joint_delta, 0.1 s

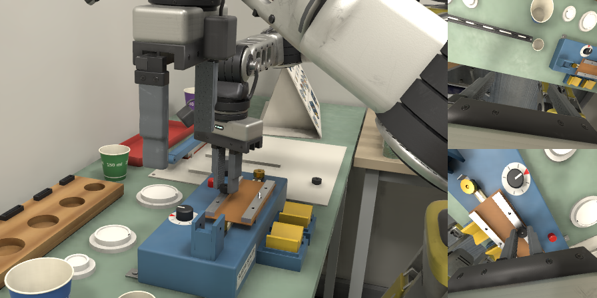R joints 82 10 -89 99 -98 91 19, 366 35 916, -1 0 -100, 94 -34 0, 20. L joints 157 86 -127 116 -72 115 -147, 302 394 1112, 0 0 -100, 0 -100 0, 110. Torso joints 409. Base. Camera 122 837 1261, 28 -90 -32, -95 -31 4

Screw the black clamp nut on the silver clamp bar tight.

R500500500500500500500514
